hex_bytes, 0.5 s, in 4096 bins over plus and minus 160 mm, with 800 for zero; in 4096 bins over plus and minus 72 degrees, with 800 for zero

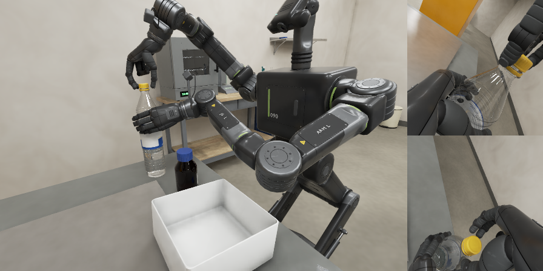R -195 54 646, 1 100 0, -98 1 19, 43, tips 15 18 124, 24 76 125, 7 76 126, -10 40 66, -21 40 59. L -212 167 656, -79 31 53, 56 1 83, 59, tips 15 -9 125, 21 -84 127, 4 -82 126, -13 -85 121, -27 -87 109. Camera 384, -2 35 94, 100 5 0

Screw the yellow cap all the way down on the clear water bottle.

7F18057F88038012648CE80080080080080080080080080080080080080D7F280B8008018058008008008AC800800800800800800800800800800800800800800800
